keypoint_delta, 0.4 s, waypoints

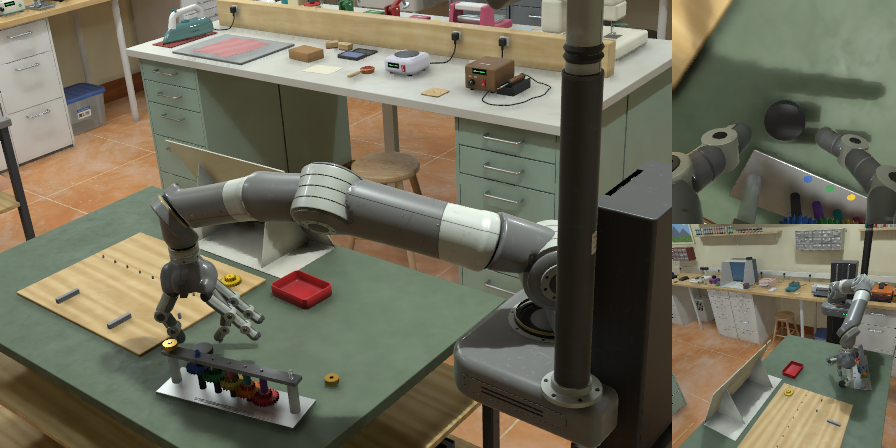R -362 982 1581, 0 100 0, 100 0 -3, 58, tips 0 -41 176, 30 121 160, 0 40 178, -30 120 161. Base. Camera 1042, -4 43 90, 100 8 0

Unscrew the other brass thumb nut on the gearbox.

R489431472497500518501500482t500499500i500503497m500501500r500505495 B500500500
